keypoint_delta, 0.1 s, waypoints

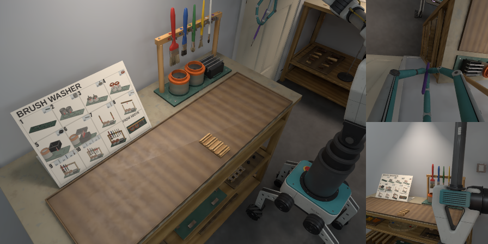R 433 672 1406, -23 96 -17, -90 -27 -35, 5, tips 0 -9 198, 7 4 197, -7 4 198. Base. Camera 851, 1 72 70, 100 -2 0

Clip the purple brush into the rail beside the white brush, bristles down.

R500456502495498494503500497t500505498i492497497m509496496 B500500500
